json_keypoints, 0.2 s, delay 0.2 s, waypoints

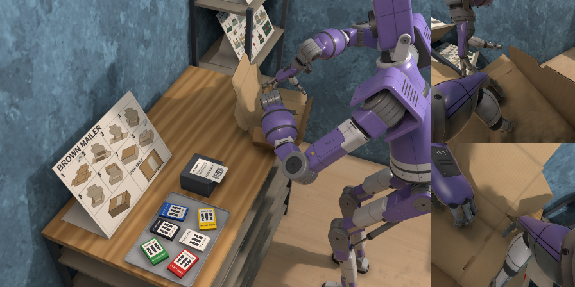R 452 -159 887, -15 -4 -99, 96 22 -16, 96, tips 17 -31 114, 21 91 125, 4 155 100, -12 91 121. L 433 2 848, -1 0 -100, -14 99 0, 54, tips 15 -12 125, 21 -81 125, 4 -82 125, -13 -82 122. Base. Camera 67 1389 2067, 30 -66 -68, -91 -41 0
{"right": {"points": [470.9, -154.3, 1005.6, 396.7, -171.8, 896.3, 508.3, -146.1, 877.9], "thumb": [17.3, -30.9, 113.8], "index": [21.3, 91.1, 125.1], "middle": [3.9, 155.4, 99.9], "ring": [-12.3, 91.3, 121.5]}, "left": {"points": [434.1, 1.9, 967.6, 427.6, 38.6, 847.7, 437.7, -34.7, 847.6], "thumb": [14.7, -12.2, 124.6], "index": [21.4, -80.8, 125.0], "middle": [4.3, -81.7, 125.1], "ring": [-12.9, -82.1, 121.6]}, "base": [0.0, 0.0, 0.000]}

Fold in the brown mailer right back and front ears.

{"right": {"thumb": [17.0, -31.2, 113.5], "index": [21.4, 91.7, 125.3], "middle": [3.9, 155.7, 99.9], "ring": [-12.2, 91.1, 121.5]}, "left": {"points": [434.4, 1.4, 952.2, 428.2, 38.1, 832.2, 438.4, -35.5, 832.2], "thumb": [14.8, -12.4, 124.6], "index": [21.4, -81.0, 125.0], "middle": [4.4, -81.8, 125.1], "ring": [-12.9, -82.2, 121.6]}, "base": [0.1, 0.5, 0.000]}
